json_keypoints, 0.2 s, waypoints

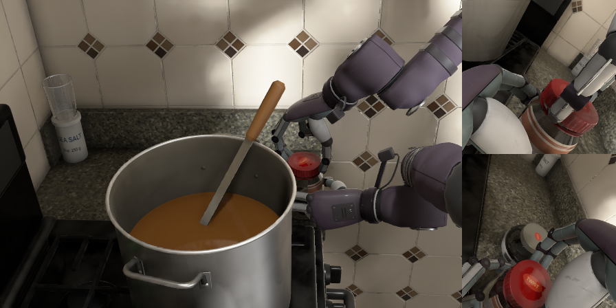R 558 -220 1035, 0 0 -100, 88 -48 0, 61, tips 18 4 140, 25 80 141, 7 81 141, -9 36 58, -23 36 52. L 561 -219 972, 47 -81 -35, -87 -50 0, 63, tips 15 -3 140, 24 -80 141, 7 -82 141, -9 -36 58, -23 -36 52. Camera 581 674 1668, 11 -82 -57, -99 -10 -5
{"right": {"points": [557.6, -219.4, 1155.3, 522.2, -200.4, 1035.2, 593.4, -239.1, 1035.4], "thumb": [17.8, 4.3, 140.1], "index": [25.0, 80.1, 141.1], "middle": [6.9, 80.8, 141.3], "ring": [-8.9, 36.0, 57.6], "little": [-22.8, 35.9, 51.8]}, "left": {"points": [504.8, -121.5, 1013.2, 524.8, -239.7, 971.5, 596.6, -198.7, 971.8], "thumb": [15.4, -3.3, 140.2], "index": [23.8, -79.9, 140.9], "middle": [6.7, -82.1, 140.9], "ring": [-8.9, -36.3, 57.8], "little": [-22.8, -36.0, 52.3]}}

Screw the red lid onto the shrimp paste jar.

{"right": {"points": [556.5, -220.4, 1155.4, 509.1, -204.2, 1035.3, 604.2, -237.0, 1035.5], "thumb": [14.8, -6.7, 139.1], "index": [24.0, 90.1, 140.1], "middle": [5.9, 89.8, 140.3], "ring": [-8.9, 34.0, 63.6], "little": [-22.8, 33.9, 56.8]}, "left": {"points": [505.9, -120.4, 1013.3, 532.6, -234.9, 972.0, 591.3, -201.3, 972.1], "thumb": [17.8, -43.6, 132.1], "index": [21.4, -58.5, 135.9], "middle": [6.1, -61.1, 136.2], "little": [-22.8, -36.1, 52.2]}}
